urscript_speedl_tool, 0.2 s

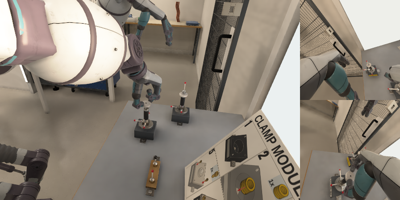R 0 355 552, -2 100 0, 72 2 69, 15, tips 25 33 133, 26 82 135, 8 55 81. L 17 162 733, 0 100 0, -97 0 -24, 119, tips 21 14 152, 30 -130 154, 6 -130 154. Base. Camera 496, 2 52 86, 100 -3 0

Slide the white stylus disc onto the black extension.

speedl(in_tool([-0.002, 0.001, 0.008, 0.00, 0.00, 0.00]), a=5) # right
rq_move(229) # right
set_thumb([0.000, 0.000, 0.000]) # right
set_index([0.000, 0.000, 0.000]) # right
set_middle([0.000, 0.000, 0.000]) # right
speedl(in_tool([0.000, 0.000, 0.000, 0.00, 0.00, 0.00]), a=5) # left
rq_move(0) # left
set_thumb([0.000, 0.000, 0.000]) # left
set_index([0.000, 0.000, 0.000]) # left
set_middle([0.000, 0.000, 0.000]) # left
set_base([0.000, 0.000, 0.00])
